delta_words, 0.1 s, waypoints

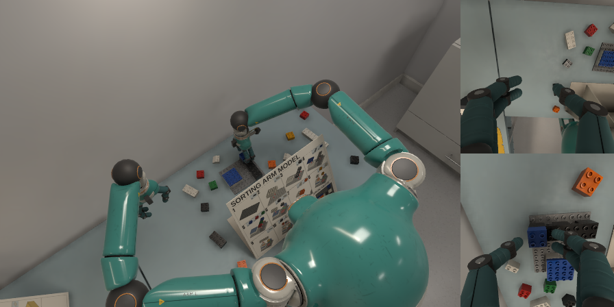R -41 1069 630, 0 100 0, 54 0 -84, 45, tips 0 -32 145, 12 31 146, -12 31 146. L -323 869 333, 0 100 0, 81 0 59, 49, tips 0 34 145, 12 -32 146, -12 -32 146. Base. Camera 1932, -8 86 51, 100 9 0

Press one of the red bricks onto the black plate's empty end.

R right 10 up 18 away 9 ccw 1 close 1t500500500i500500500m500500500 L right 0 tipaway 0 close 1t500500500i500500500m500500500 B499500500
